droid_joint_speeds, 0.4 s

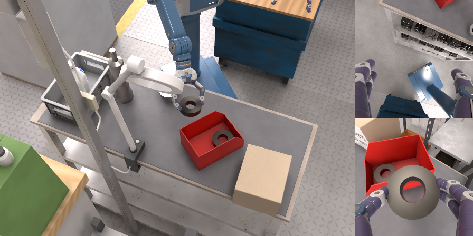R joints 148 8 84 -25 -22 106, 747 -308 1201, 67 -12 -74, -10 -99 7, 79, tips 0 -50 146, 12 45 147, -12 47 147. L joints 172 12 81 7 -77 58, 547 236 1359, 24 -31 -92, -49 -86 16, 126, tips 0 75 145, 12 -74 147, -12 -74 147. Torso joints 780. Camera 1619 -626 2531, -52 16 -84, 36 93 -5

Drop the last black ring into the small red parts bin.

[-0.52, -0.17, -0.90, 1.07, -0.35, -1.09, 0.49, 0.000, 0.000, 0.000, 0.000, 0.000, 0.000, 0.000, 0.000, 0.000, 0.00, 0.00, 0.00, 0.00, 0.00, 0.00, 0.00, 0.000, 0.000, 0.000, 0.000, 0.000, 0.000, 0.000, 0.000, 0.000, 0.000]
